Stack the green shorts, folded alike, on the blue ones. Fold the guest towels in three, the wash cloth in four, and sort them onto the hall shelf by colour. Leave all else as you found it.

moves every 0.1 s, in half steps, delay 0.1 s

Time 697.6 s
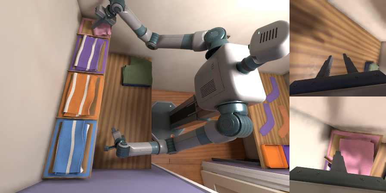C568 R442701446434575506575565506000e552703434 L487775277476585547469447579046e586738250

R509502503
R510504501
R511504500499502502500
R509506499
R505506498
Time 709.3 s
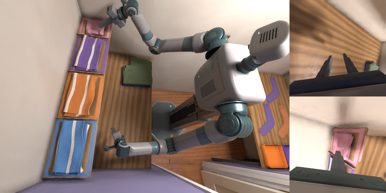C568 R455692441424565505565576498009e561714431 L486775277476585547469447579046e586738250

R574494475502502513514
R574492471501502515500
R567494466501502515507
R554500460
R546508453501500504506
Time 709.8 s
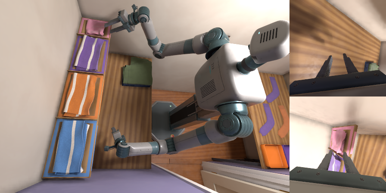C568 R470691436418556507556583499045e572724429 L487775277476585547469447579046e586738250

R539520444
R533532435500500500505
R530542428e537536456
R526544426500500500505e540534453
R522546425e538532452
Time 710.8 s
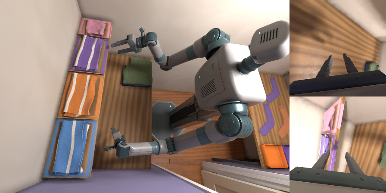C568 R482706409417555507555583501065e587738410 L487775277476585547469447579046e586738250

R514542431506496494500
R514540431506494494505e518512466
R516540431505494493500e518510468
R514542435505494493500e517510470
R514544435507494492500e518508468
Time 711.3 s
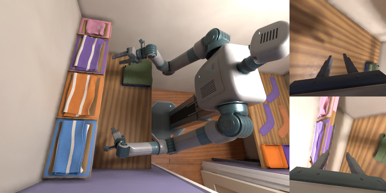C568 R485717391420559507560580507070e592741401 L487775277476585547469447579046e586738250

R516546438509494493500e517508470
R518548438510492491500e519508475
R520548443510492491500
R517540451507492492500
R515532463506494494500
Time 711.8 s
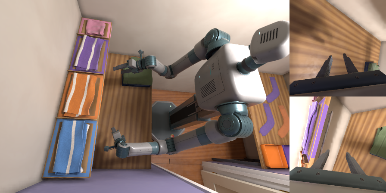C568 R488727377424564507564575516070e597743395 L487775277476585547469447579046e585738250

R509520480503496497500
R505508491
hold
hold
hold
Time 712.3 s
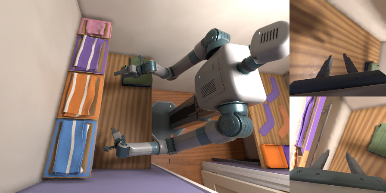C568 R490732372425566507566573520070e599744392 L487775277476585547469447579046e585738250

hold
hold
R501498503
R501498504
hold
hold
R504498501
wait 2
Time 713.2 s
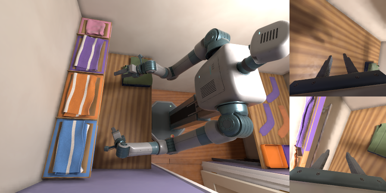C568 R490732372425566507566573520070e599744393 L487775277476585547469447579046e585738250

hold
hold
hold
hold
hold
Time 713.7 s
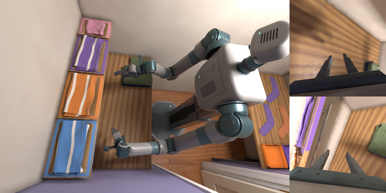C568 R490732372425566507566573520070e599744393 L487775277476585547469447579046e585738250

done
